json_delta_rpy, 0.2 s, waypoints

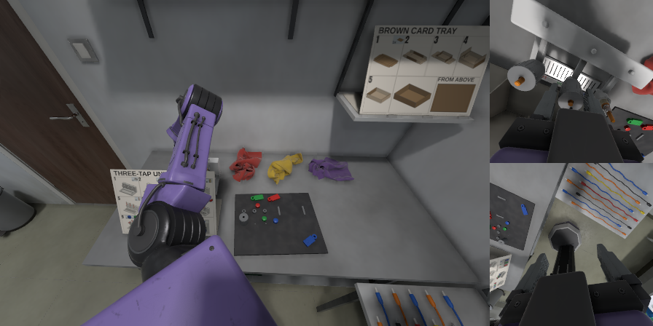R 392 -161 492, 0 0 -100, 0 -100 0, 94. L 239 713 144, 0 0 -100, 92 -39 0, 51. Base. Head 53 45. Camera 99 65 782, 42 56 -71, 80 -60 0

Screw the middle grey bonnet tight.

{"right": {"position": {"x": 0.1, "y": -0.3, "z": 0.5}}, "left": {"position": {"x": 0.0, "y": 0.0, "z": -0.2}, "rotation": {"roll": 0.0, "pitch": 0.1, "yaw": 56.5}}, "base": {"forward": 0.1, "left": -0.1, "turn_left": 0.0}}
